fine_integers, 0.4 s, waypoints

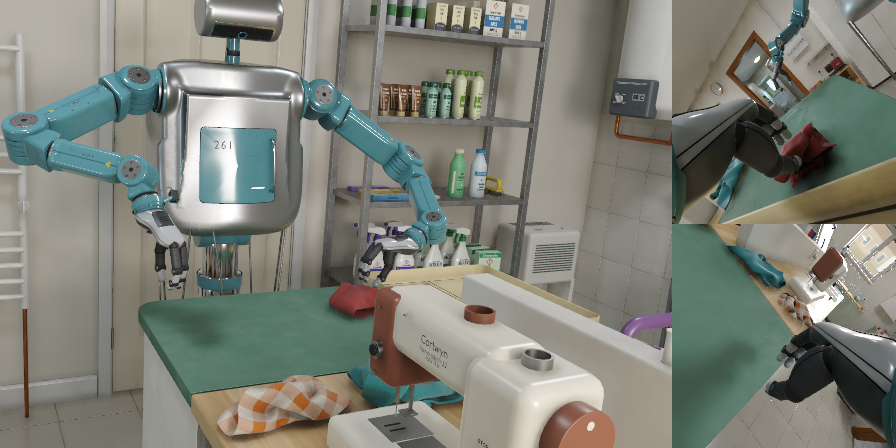R 465 -251 982, 0 0 -100, 96 29 0, 36, tips 15 21 124, 21 72 126, 4 72 126. L 394 254 927, 12 -49 -86, -20 84 -51, 30, tips 15 -24 124, 21 -69 125, 4 -69 125. Base. Camera 1821 -576 1417, -87 44 -21, 44 90 7
46461,-25138,98214,-18746,-25205,-17,3550,1495,2150,12436,2136,7167,12552,388,7233,12553,39375,25361,92721,-3520,29500,-8010,3040,1522,-2397,12416,2120,-6944,12547,398,-6931,12516,0,0,0

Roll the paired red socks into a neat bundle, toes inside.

46451,-25134,98219,-18747,-25205,-18,3537,1493,2114,12456,2125,7230,12553,380,7220,12505,39601,25184,94160,-6486,29365,-6318,7038,1513,-157,12422,2123,-9260,12557,395,-9245,12524,-12,17,0
